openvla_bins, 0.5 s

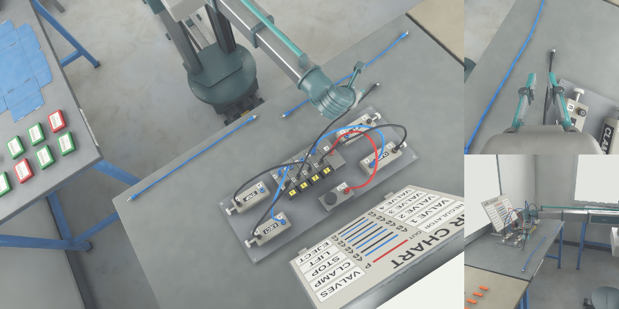R 402 -205 1047, 56 -28 78, 80 45 -41, 21. Base. Camera 1066, -19 -31 -93

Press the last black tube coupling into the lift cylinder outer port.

146 122 143 153 133 130 55 128 128 128
